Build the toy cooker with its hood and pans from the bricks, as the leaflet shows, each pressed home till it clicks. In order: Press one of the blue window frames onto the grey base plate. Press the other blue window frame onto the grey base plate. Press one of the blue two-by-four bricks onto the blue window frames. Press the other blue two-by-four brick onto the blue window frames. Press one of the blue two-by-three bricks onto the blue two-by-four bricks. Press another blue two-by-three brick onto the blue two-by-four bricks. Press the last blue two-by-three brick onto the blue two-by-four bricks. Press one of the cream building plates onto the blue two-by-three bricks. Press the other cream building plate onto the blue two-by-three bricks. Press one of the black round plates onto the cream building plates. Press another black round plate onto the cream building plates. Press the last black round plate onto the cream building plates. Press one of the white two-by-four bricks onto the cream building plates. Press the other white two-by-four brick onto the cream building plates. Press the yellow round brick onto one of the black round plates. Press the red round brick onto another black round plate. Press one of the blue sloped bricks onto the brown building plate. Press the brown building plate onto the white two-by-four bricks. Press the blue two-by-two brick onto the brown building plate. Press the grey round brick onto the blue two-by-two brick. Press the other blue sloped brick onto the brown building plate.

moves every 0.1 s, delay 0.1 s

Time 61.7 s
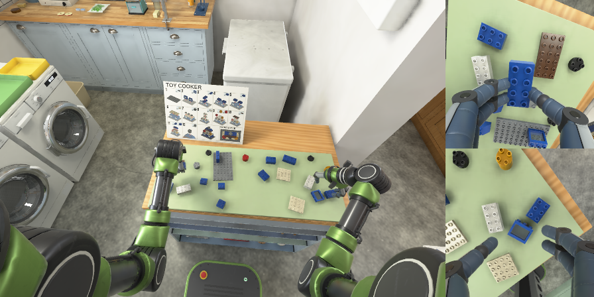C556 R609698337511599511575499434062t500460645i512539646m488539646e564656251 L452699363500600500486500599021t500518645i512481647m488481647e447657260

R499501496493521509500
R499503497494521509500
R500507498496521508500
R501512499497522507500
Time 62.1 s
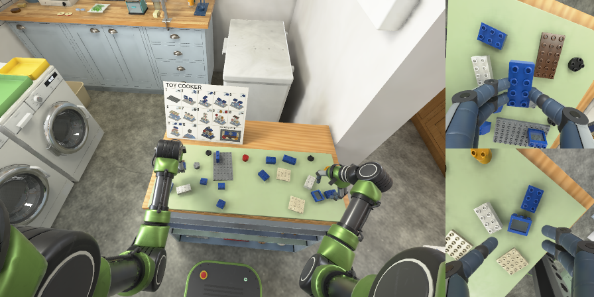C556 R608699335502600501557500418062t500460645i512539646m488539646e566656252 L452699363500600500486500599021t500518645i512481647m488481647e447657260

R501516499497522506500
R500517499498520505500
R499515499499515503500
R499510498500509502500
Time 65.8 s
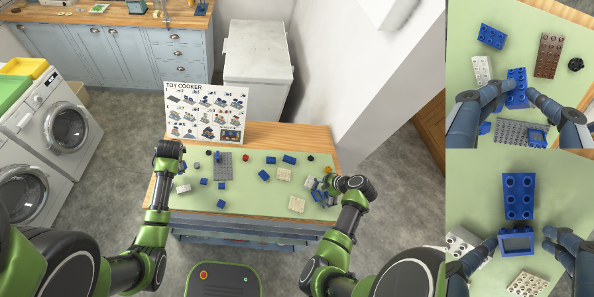C556 R609718335492600497527499404062t500460645i512540646m488539646e565656252 L452699363500600500486500599017t500516645i512486645m488478648e447657261

Rt500505500i500495500m500495500
hold
Rt500505500i500495501m500495500
Rt500505500i500495501m500495500
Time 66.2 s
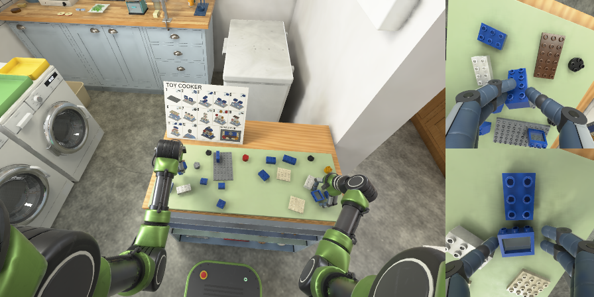C556 R609718335492600497527499404057t500463645i512538646m488536647e565656252 L452699363500600500486500599017t500516645i512486645m488478648e447657261

Rt500505500m500495500
Rt500505500i500495500m500495500
Rt500505500i500495500m500495500
Rt500504500m500495500
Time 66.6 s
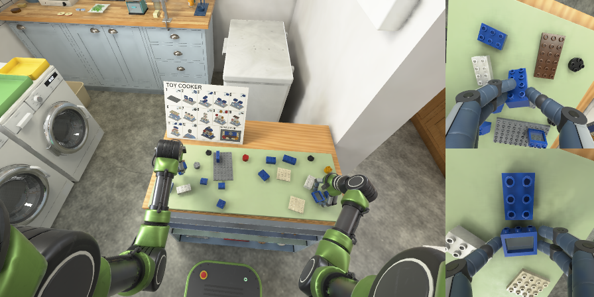C556 R609718335492600497527499404047t500468645i512534646m488531647e565656252 L452699363500600500486500599017t500516645i512486645m488478648e447657261

Rt500504501i500496501m500495500
R500501500t500504501i500496501m500494500
R500499500t500505500i500496501m500494500
R500497500t500500499i500495500m500494499
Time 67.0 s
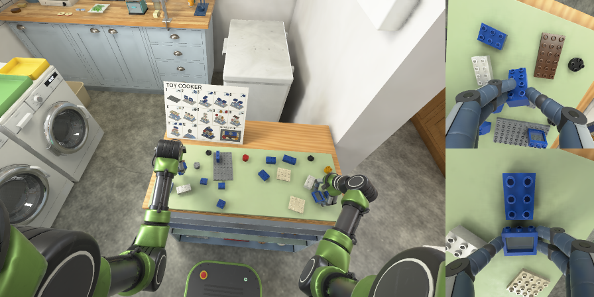C556 R609718335492600497527499404040t500471646i512530647m488528647e565656252 L452699363500600500486500599017t500516645i512486645m488478648e447657261

R500495500i500494500m500499499
R500492500
R500491500t500501500i500494500
R499490499t500501500i500493499
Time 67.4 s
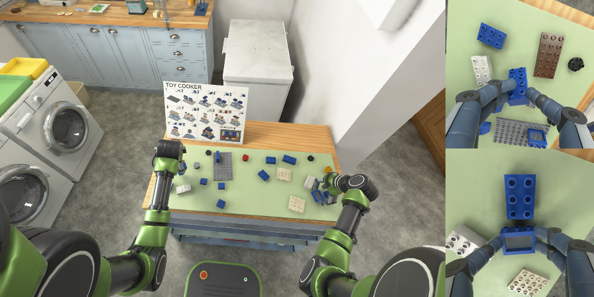C556 R609717335492600497527499404041t500468646i512527647m488527647e565656251 L452699363500600500486500599017t500516645i512486645m488478648e447657260

R499490499i500493499m500499500
R498491499i500493499
R499491499i500495500m500501500
R499491498i500495500 Li500501500
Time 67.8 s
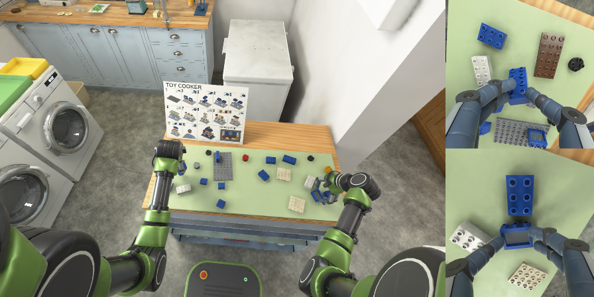C556 R609714335492600497527499404037t500469646i512520647m488527646e565656251 L452699363500600500486500599015t500516645i512486645m488479648e447657260

R500492498i500495500
Ri500495500
Ri500495500
Ri500495500
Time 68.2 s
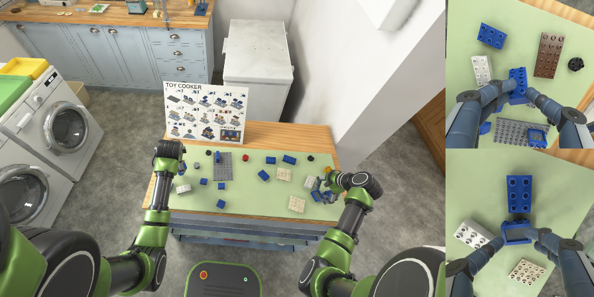C556 R609712334492600497527499404034t500469646i512514647m488528646e565656251 L452699363500600500486500599015t500516645i512487645m488479648e447657260

Ri500495500
Ri500495500
Ri500495500
Rt500502500i500499500m500499500
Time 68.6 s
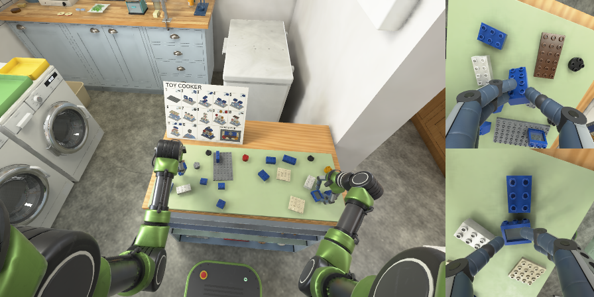C556 R609712334492600497527499404032t500469646i512509647m488528646e565656251 L452699363500600500486500599015t500516645i512487645m488479648e447657260

Rt500506499i500498499m500496500
Rt500505500i500498500m500495500
Rt500505500m500495500
Rt500504500m500495500
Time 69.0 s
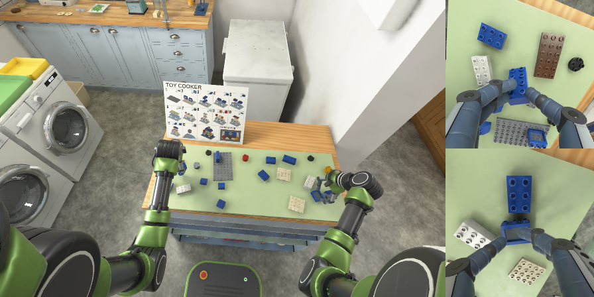C556 R609712334492600497527499404023t500474645i512505647m488524646e565656251 L452699363500600500486500599015t500516645i512487645m488479648e447657260

Rt500505500i500499500m500495500
Rt500505500m500495500
Rt500504500m500495500
Rt500505500m500495500
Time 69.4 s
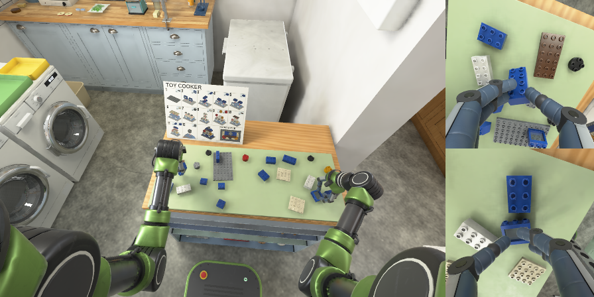C556 R609712334492600497527499404014t500480645i512504647m488518646e565656251 L452699363500600500486500599015t500516645i512487645m488479648e447657260

Rt500504500m500495500
Rt500504500m500495500
Rt500505500m500495500
Rm500495500
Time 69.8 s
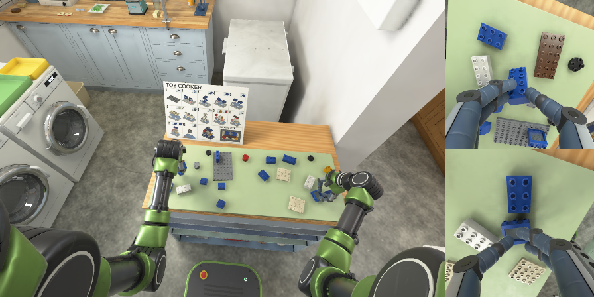C556 R609712334492600497527499404008t500484645i512504647m488513647e565656251 L452699363500600500486500599015t500516645i512487645m488479648e447657260

Rt500505500m500495500
Rt500497500i500511500m500505500
R499498499501500499500t500487500i500518500m500515500
R499498499501500498500t500478500i500520500m500523500
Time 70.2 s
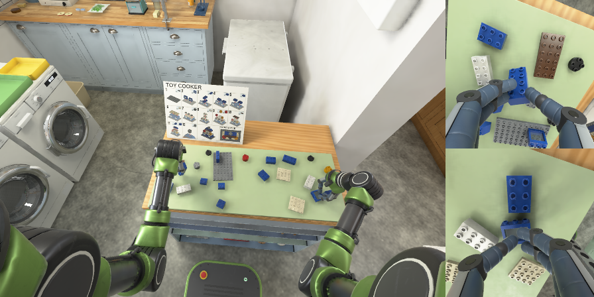C556 R609712334492600497527499404002t500488645i512506647m488509647e565656251 L452699363500600500486500599015t500516645i512487645m488479648e447657260

R498497500501499496500t500477500i500522500m500523500
R498497501501498495500i500519500m500517500
R497498501502498495500
R498499500502499495500
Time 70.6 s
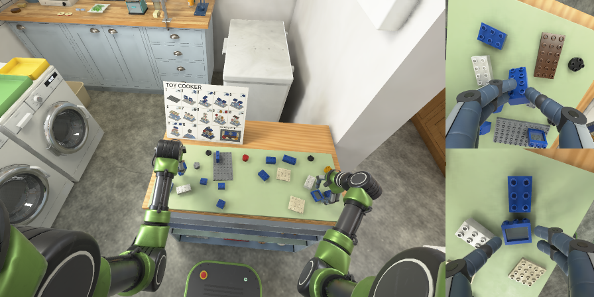C556 R608711335495600498528499404052t500464646i512531647m488534647e564657250 L452699363500600500486500599015t500516645i512487645m488479648e447657260

R498501500501499496500
R499503500501499497500
R498506500
R498507499
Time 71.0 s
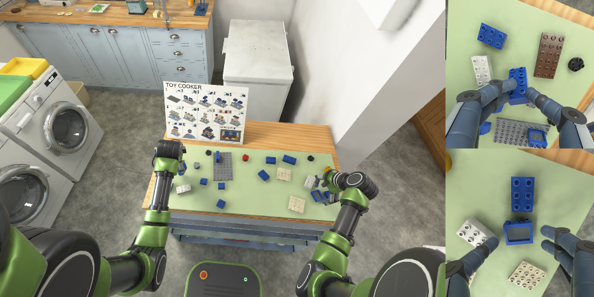C556 R608712335500600500529499404059t500461645i512537647m488538647e562657248 L452699363500600500486500599015t500516645i512487645m488479648e447657260

R499508499
R500507499
R501508499
R501508499
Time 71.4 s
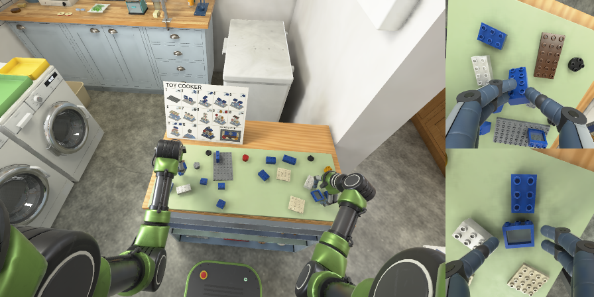C556 R608714335501600500530500404059t500461645i512538647m488538647e562657248 L452699363500600500486500599015t500516645i512487645m488479648e447657260

R500508499
R499508499
R499507499
R499505499
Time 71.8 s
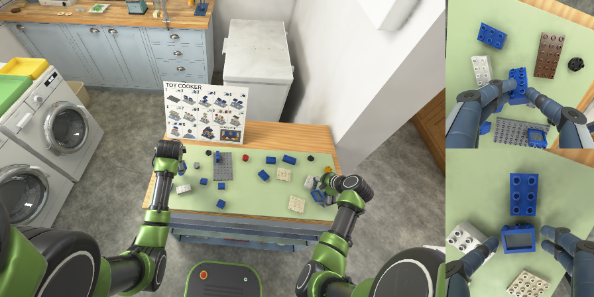C556 R608717335501600500530500404059t500461645i512538647m488538647e562657248 L452699363500600500486500599016t500516645i512487645m488479648e447657260

Lt500497499m500505498
Lt500498500i500501500
Lt500500502i500502501m500502501
Lm500501502
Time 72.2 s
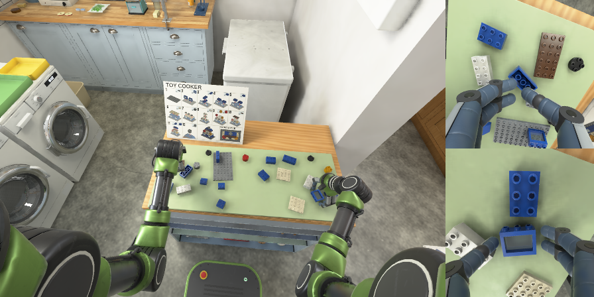C556 R608718335501600500530500404059t500461645i512538647m488538647e562657248 L452699363500600500486500599005t500510644i512488646m488488645e447657260

Lt500499502i500503501m500501502
Lt500497501i500504501m500504501
Rt500501500i500499500m500499500 Lt500496500i500505500m500505500
Rt500502500i500498500m500498500 Lt500495500i500505500m500506500
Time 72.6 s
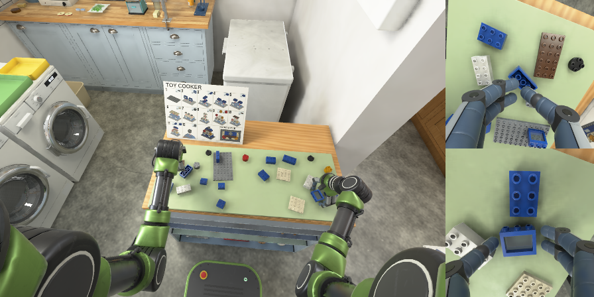C556 R608718335501600500530500404059t500461645i512537647m488538647e562657248 L452699363500600500486500599000t500509646i512492647m488491647e447657260

Rt500505500i500496500m500496500 Lt500498499i500502499m500502499
Rt500502500i500498500m500498500 Lt500495498i500504498m500504498
Rt500505499i500496499m500496499 Lt500493497i500505498m500505498
Rt500502500i500499500m500499500
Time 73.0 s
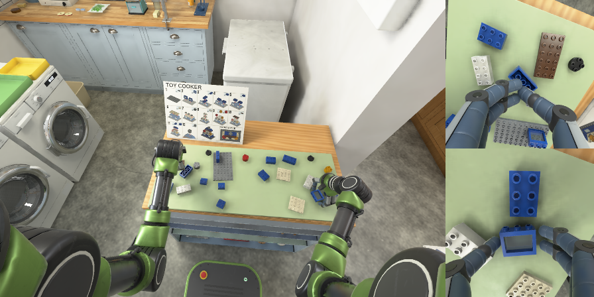C556 R608718335501600500530500404053t500465645i512535647m488535647e562657248 L452699363500600500486500599000t500505644i512495646m488495646e447657260

Rt500505500i500496500m500496500
Rt500500501i500499500m500499500 Lt500498499
Rt500504500i500497500m500496500 Li500502499m500502499
Rt500501500
Rt500504499
Rt500505499i500496500m500497500
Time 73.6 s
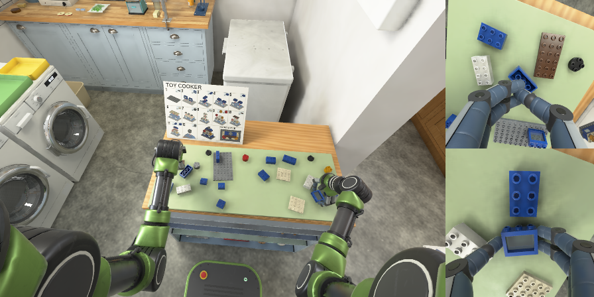C556 R608718335501600500530500404045t500469645i512531646m488531647e562657248 L452699363500600500486500599000t500500642i512499645m488498645e447657260

Li500501500
hold
Rt500504499i500496499m500497499
Rm500496499
hold
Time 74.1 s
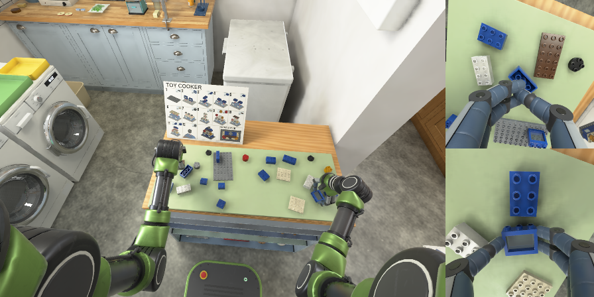C556 R608718335501600500530500405041t500472645i512530646m488530646e562657249 L452699363500600500486500599000t500500642i512499645m488499645e447657261

Rt500503500m500497500
hold
hold
hold
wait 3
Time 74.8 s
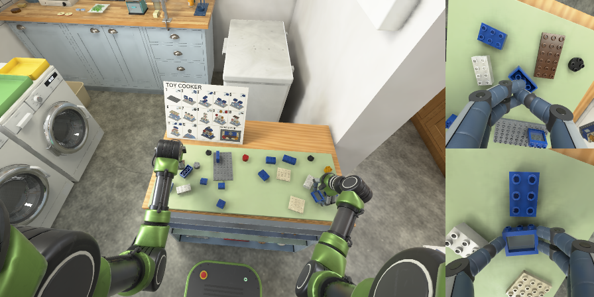C556 R608718335501600500530500405041t500472645i512530646m488530646e562657249 L452699363500600500486500599000t500500642i512499645m488499645e447657261

hold
hold
hold
hold
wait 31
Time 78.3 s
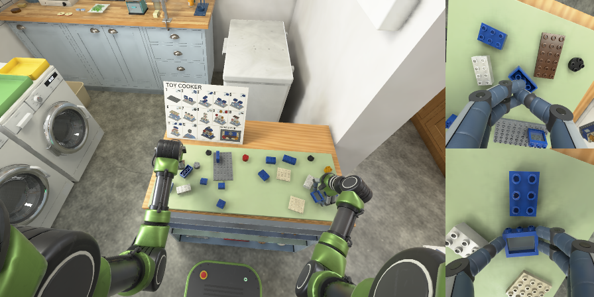C556 R608718335501600500530500405041t500472645i512530646m488530646e562657249 L452699363500600500486500599000t500500642i512499645m488499645e447657261

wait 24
R500500499
R500498500
R499495500
R499492500
R499490500
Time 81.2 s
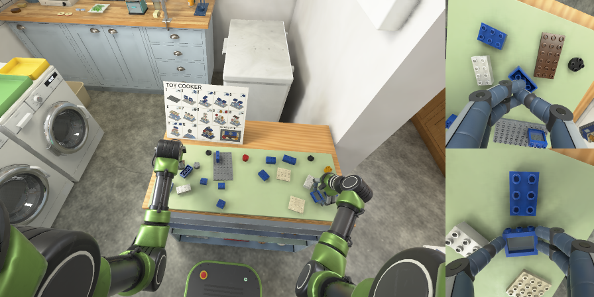C556 R608717335501600500530499405041t500472645i512529646m488530646e562657248 L452699363500600500486500599000t500500642i512499645m488499645e447657260

R499490500
R499492499t500503500i500497500m500497500
R500492500m500497500
Rt500497501i500501501m500500501
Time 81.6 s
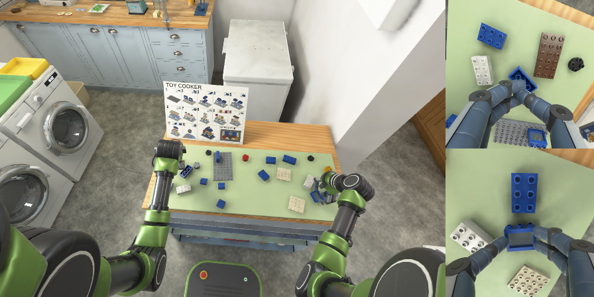C556 R608714335501600500530500405034t500475645i512526646m488526646e562657248 L452699363500600500486500599000t500500642i512499645m488499645e447657260

R500497499m500501500
hold
hold
Rt500499500
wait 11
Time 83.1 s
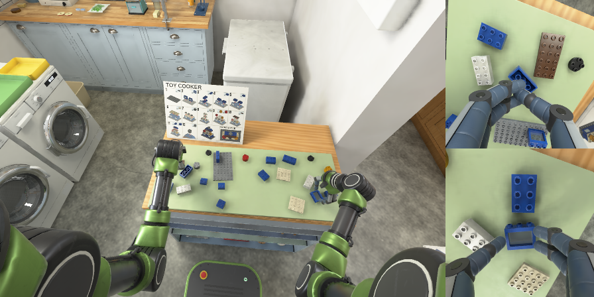C556 R608713335501600500530500404039t500471646i512527647m488527646e562657248 L452699363500600500486500599000t500500642i512499645m488499645e447657260

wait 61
R498499499t500497500i500503500m500503500
Rt500490500i500510500m500510500 Lt500507502i500494501m500494501
R497500499500500501500t500491500i500509500 Lt500521504i500485502m500485502
R498501498 Lt500532503i500472502m500472502
R498503498 Li500477501m500478501
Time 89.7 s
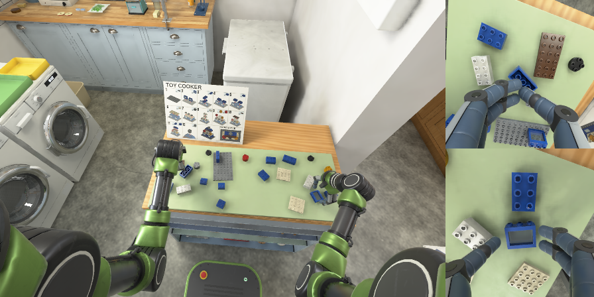C556 R607713335500600500530500405055t500463646i512535647m488535646e562657248 L452699363500600500486500599005t500512645i512490646m488490646e447657260

R499504498 Lt500516499i500481500m500482500
R499506499
R500506499 Lt500503500
R500506499
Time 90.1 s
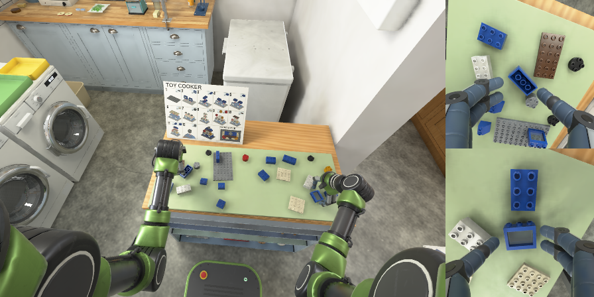C556 R607716335500600500530500404057t500462646i512537647m488537646e562657248 L452699363500600500486500599049t500534645i512468647m488468646e447657260

R500505499
R500504499
R500504498
R500504498
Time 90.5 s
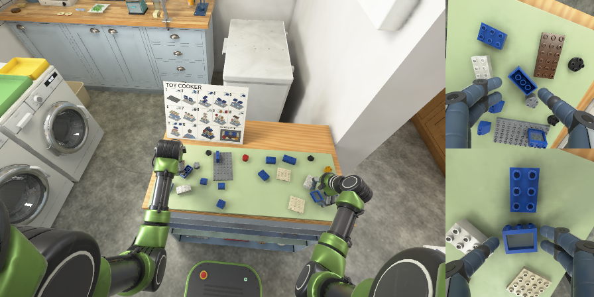C556 R607717335500600500530500405057t500462646i512537647m488537646e562657248 L452699363500600500486500599050t500534646i512467647m488467646e447657260

R499503498
R499502499
hold
R499500499
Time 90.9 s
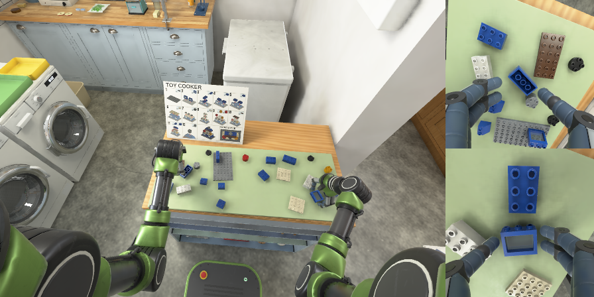C556 R607718335500600500530500404058t500462646i512537647m488537646e562657248 L452699363500600500486500599050t500534646i512467647m488467646e447657260

hold
hold
R500500499
R500501499
hold
hold
R500501499500500500500
hold
R500500499
R500499499
R499498499
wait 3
R500499499
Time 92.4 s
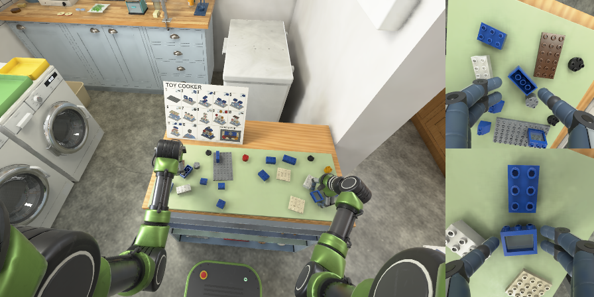C556 R607718335500600500530500404058t500462646i512537647m488537646e562657248 L452699363500600500486500599050t500534646i512467647m488467646e447657260

hold
Rt500504500i500496500m500496500
Rt500505500i500495500m500495500
Rt500505500i500495500
Rt500505500i500495500m500495500
Rt500505500i500495500m500495500
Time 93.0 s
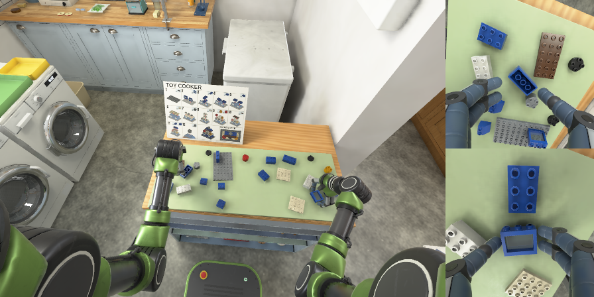C556 R607718335500600500530500404049t500467646i512532647m488533646e562657248 L452699363500600500486500599050t500534646i512467647m488467646e447657260

Rt500505500i500495500m500495500
Rt500505500i500495500m500495500
Rt500506500i500494500m500495500
Rm500495500
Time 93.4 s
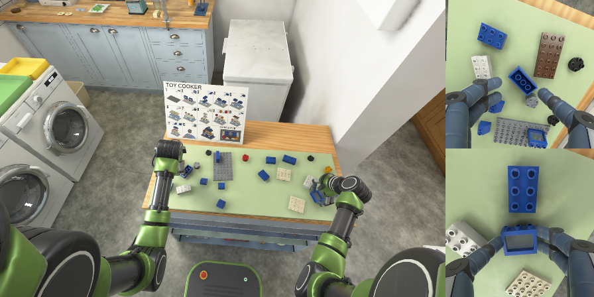C556 R607718335500600500530500404042t500470646i512529647m488529647e562657248 L452699363500600500486500599050t500534646i512467647m488467646e447657260

Rt500501500i500494500m500495500
Rt500500499i500498499m500494499
hold
Rm500494499
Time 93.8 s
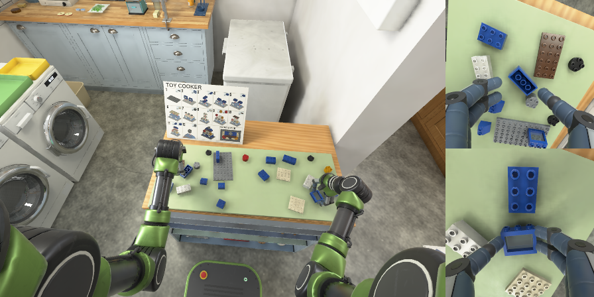C556 R607718335500600500530500405041t500470646i512527647m488527647e562657248 L452699363500600500486500599050t500534646i512467647m488467646e447657261

R499500500t500501500i500499500m500495500
R499499500
R499496500t500501500m500495500
R499494500i500499500m500494500
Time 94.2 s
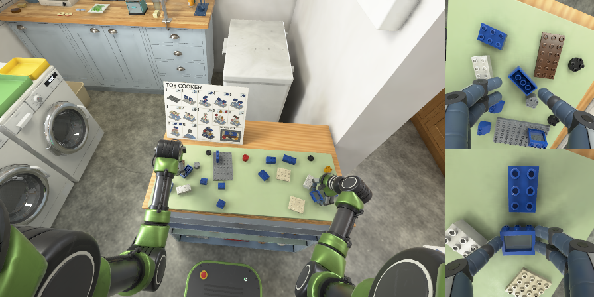C556 R607718335500600499530500404042t500468646i512529647m488525647e562657248 L452699363500600500486500599050t500534646i512467647m488467646e447657261

R500491500t500501500m500494500
R500489499m500493499
R500489499m500492499
R500491499m500493499
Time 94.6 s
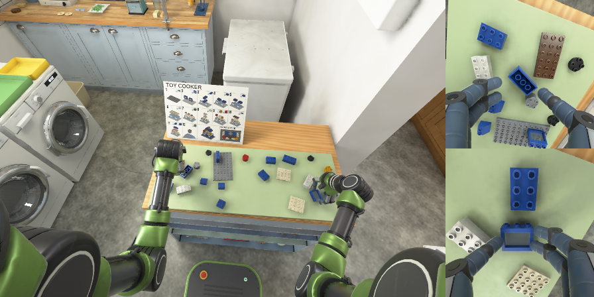C556 R607715335500600500530500404039t500468646i512528647m488520647e562657248 L452699363500600500486500599050t500534646i512467647m488467646e447657260

R500493499m500494500
Rm500495500
Rm500495500
Rm500495500
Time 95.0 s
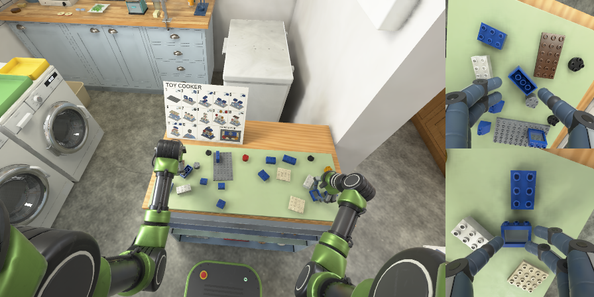C556 R607713335500600500530500404035t500468646i512528647m488513647e562657248 L452699363500600500486500599050t500534646i512467647m488467646e447657260

Rm500495500
Rm500495500
Rt500502499i500498499m500499499
Rt500507498i500495498m500497498
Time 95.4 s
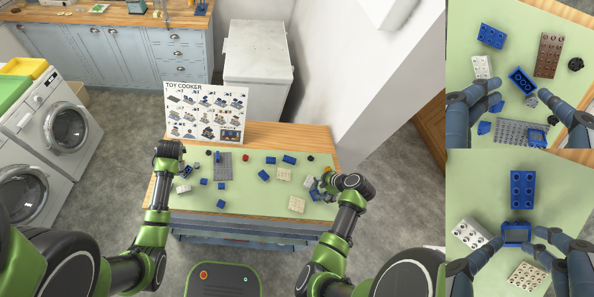C556 R607713335500600500530500404032t500468646i512528647m488507647e562657248 L452699363500600500486500599050t500534646i512467647m488467646e447657260

Rt500505500i500495500m500497500
Rt500504501
Rt500503501i500497501
Rt500505500i500495500
